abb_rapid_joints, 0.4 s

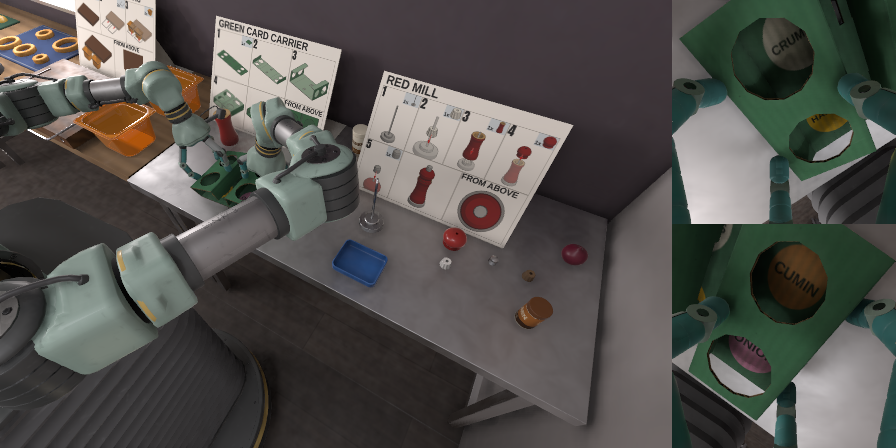R joints 88 29 -104 87 -100 70 -55, 547 -89 40, 1 30 -95, -1 -95 -30, 92, tips 0 -53 147, 46 29 147, -46 29 147. L joints 71 27 -77 85 -123 93 -64, 549 72 40, -1 -32 -95, -1 -95 32, 89, tips 0 52 147, 43 -30 146, -43 -30 146. Torso joints 328. Base. Camera 91 -525 682, 53 26 -81, 43 -90 0
T_ROB_R: MoveAbsJ [87.7,29.5,-104.1,86.7,-100.3,70.3,-55.3], vmax, fine, tool0;
T_ROB_R: g_MoveTo 92.0;
T_ROB_R: Set_thumb [0.0,-52.7,146.6];
T_ROB_R: Set_index [46.1,29.3,146.6];
T_ROB_R: Set_middle [-46.1,29.5,146.6];
T_ROB_L: MoveAbsJ [71.4,27.4,-76.6,84.7,-123.3,92.6,-64.1], vmax, fine, tool0;
T_ROB_L: g_MoveTo 89.4;
T_ROB_L: Set_thumb [0.0,52.2,146.6];
T_ROB_L: Set_index [43.3,-30.4,146.0];
T_ROB_L: Set_middle [-43.4,-30.4,146.0];
Set_torso [328.2];
Set_base [0.0,0.0,0.0];

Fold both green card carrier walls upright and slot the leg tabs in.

T_ROB_R: MoveAbsJ [87.6,29.3,-103.8,86.7,-100.2,70.1,-55.3], vmax, fine, tool0;
T_ROB_R: g_MoveTo 77.0;
T_ROB_R: Set_thumb [0.0,-52.6,146.6];
T_ROB_R: Set_index [46.1,21.7,146.6];
T_ROB_R: Set_middle [-45.1,20.1,146.6];
T_ROB_L: MoveAbsJ [72.1,26.2,-77.5,84.7,-124.2,93.3,-63.2], vmax, fine, tool0;
T_ROB_L: g_MoveTo 88.1;
T_ROB_L: Set_thumb [0.0,52.5,146.6];
T_ROB_L: Set_index [44.9,-25.7,146.3];
T_ROB_L: Set_middle [-45.3,-26.4,146.3];
